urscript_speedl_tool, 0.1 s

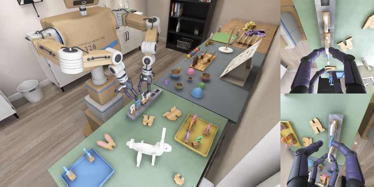R -57 632 669, 34 94 -5, -71 29 64, 23, tips 0 -20 146, 0 20 147. L 3 657 739, -16 97 -20, 76 0 -65, 6, tips 0 11 146, 0 -12 147. Base. Camera 1547, -2 66 75, 100 2 0

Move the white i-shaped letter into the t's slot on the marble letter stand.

speedl(in_tool([0.000, 0.000, 0.000, 0.00, 0.00, 0.00]), a=5) # right
rq_move(208) # right
set_thumb([0.000, 0.000, 0.000]) # right
set_index([0.000, 0.000, 0.000]) # right
speedl(in_tool([0.004, 0.002, 0.026, 0.00, 0.07, -0.02]), a=5) # left
rq_move(255) # left
set_thumb([0.000, 0.000, 0.000]) # left
set_index([0.000, 0.000, 0.000]) # left
set_base([0.000, 0.000, 0.00])
